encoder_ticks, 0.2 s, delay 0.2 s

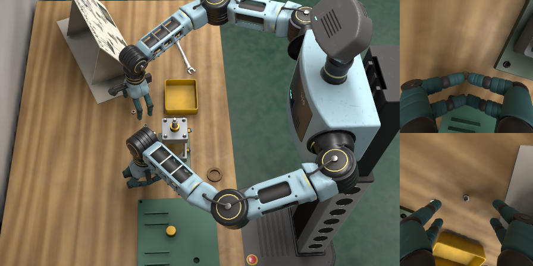R joints 83 32 -96 69 -92 79 -80, 573 -200 41, 0 0 -100, 46 -89 0, 85, tips 19 -49 131, 19 52 131, -19 52 131, -19 -51 131. L joints 68 17 -75 68 -112 89 -115, 550 80 25, 1 0 -100, -96 -29 -1, 3, tips 19 9 108, 19 -11 109, -19 -6 107, -19 6 107. Torso joints 745. Base. Camera 497 816 1447, -7 -54 -84, -100 6 5
2998,2414,954,2835,1002,2947,1140,85,19,-49,131,19,52,131,-19,52,131,-19,-51,131,2827,2242,1191,2824,769,3063,743,3,19,9,108,19,-11,109,-19,-6,107,-19,6,107,745,0,0,2048

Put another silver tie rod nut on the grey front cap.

2961,2398,944,2805,988,2906,1131,41,19,-27,112,19,28,112,-19,28,112,-19,-28,113,2908,2242,1254,2950,832,3214,791,0,19,5,106,19,-4,105,-19,-2,105,-19,2,104,744,0,0,2048
